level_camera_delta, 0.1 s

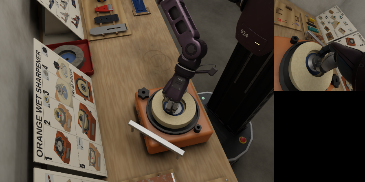R 140 700 425, -2 100 -1, -52 -2 -85, 23, tips 12 21 104, 20 56 105, 6 57 105, -9 36 47, -18 35 43. Base. Camera 1676, 2 82 57, 100 -2 0

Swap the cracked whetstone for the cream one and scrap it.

R500500500500500500499t500498500i500501500m500501500r500500500l500500500 B500500500
